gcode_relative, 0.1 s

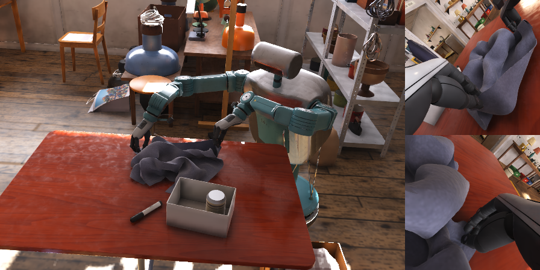R 795 -247 755, 2 1 -100, 100 0 2, 5, tips 16 38 124, 21 58 126, 4 58 125. L 575 1 829, 26 -2 -97, -96 8 -26, 0, tips 15 -40 126, 22 -53 126, 4 -52 127. Camera 1559 920 1684, -59 -61 -52, -74 67 5

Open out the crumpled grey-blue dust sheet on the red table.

T1 G91 G1 X-10.2 Y-6.7 Z-0.2 A0.0 B0.0 C0.0 S6.3
T2 G91 G1 X0.0 Y0.0 Z0.0 A0.0 B0.0 C0.0 S0.2
